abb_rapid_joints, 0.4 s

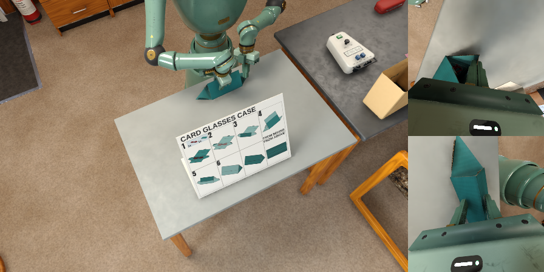R joints 44 30 -58 102 107 -132 15, 379 -150 49, -24 0 -97, -97 -1 24, 41. L joints 25 10 -57 108 44 -109 31, 386 -10 35, 34 -18 -92, 86 45 24, 0. Torso joints 324. Base. Camera 1178 -553 1201, -45 17 -88, 45 89 -6
T_ROB_R: MoveAbsJ [44.5,30.1,-58.0,101.7,106.7,-131.9,15.4], vmax, fine, tool0;
T_ROB_R: g_MoveTo 40.5;
T_ROB_L: MoveAbsJ [25.2,10.0,-57.3,108.3,43.5,-109.2,30.8], vmax, fine, tool0;
T_ROB_L: g_MoveTo 0.2;
Set_torso [323.7];
Set_base [0.0,0.0,0.0];

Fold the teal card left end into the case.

T_ROB_R: MoveAbsJ [44.1,29.9,-57.9,101.3,106.2,-131.7,15.0], vmax, fine, tool0;
T_ROB_R: g_MoveTo 38.9;
T_ROB_L: MoveAbsJ [25.0,10.7,-57.0,108.5,44.0,-107.5,30.1], vmax, fine, tool0;
T_ROB_L: g_MoveTo 22.8;
